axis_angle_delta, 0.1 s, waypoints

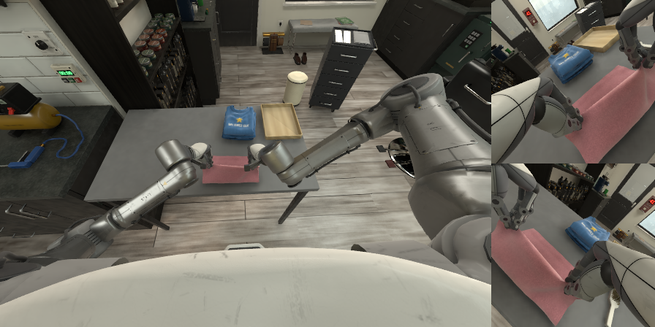R 497 -51 83, -2 9 -100, 97 22 0, 0, tips 17 41 135, 23 58 137, 6 56 136, -11 52 132. L 513 135 84, -3 -9 -100, -96 28 1, 0, tips 17 -43 135, 25 -50 134, 7 -56 137, -11 -51 132. Base. Camera 125 -3 683, 54 -3 -84, -5 -100 0

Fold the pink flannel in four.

right position: 3.0 -0.4 -1.7; rotation: 0.00 -0.13 -0.99 2.2; thumb: 0.3 2.7 -1.1; index: -0.2 -1.8 -0.7; middle: -0.1 -0.9 -0.5; ring: 0.0 0.0 0.0
left position: 3.5 -0.2 -1.6; rotation: 0.05 -0.20 0.98 2.2; gripper: 0.0; thumb: 0.3 -2.5 -1.0; index: -0.4 1.0 -0.4; middle: -0.2 1.2 -0.6; ring: 0.0 -0.1 0.0
base: 0.0 0.0 0.0
